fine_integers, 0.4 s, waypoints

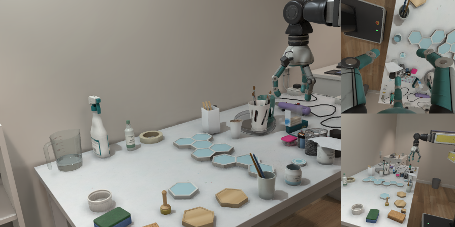R 508 12 318, 1 0 -100, 96 -27 1, 91, tips 0 -54 147, 46 27 147, -46 26 147. Camera -177 921 615, 81 -51 -30, -55 -83 -8
50755,1238,31764,25050,18913,94,9111,0,-5379,14690,4641,2675,14673,-4637,2632,14699

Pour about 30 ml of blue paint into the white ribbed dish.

50753,1220,28067,25047,18920,95,9136,0,-5359,14691,4657,2654,14647,-4724,2673,14697
